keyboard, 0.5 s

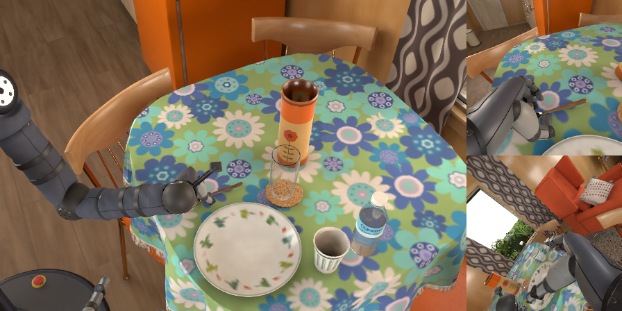R -181 782 371, 50 11 86, 86 7 -51, 96, tips 15 -12 123, 21 106 124, 4 106 125, -13 107 122, -28 104 102. L -76 1011 782, 44 87 23, 47 0 -88, 18, tips 16 -23 106, 17 -69 107, 6 -43 74, -10 -40 65, -21 -39 59. Camera 1045, -1 75 67, 100 1 0

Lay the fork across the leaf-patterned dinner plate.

L> a1 f23 x7 thumb 1 -1 1 index 0 3 2 middle 0 0 1 ring 0 0 1 little -1 0 1
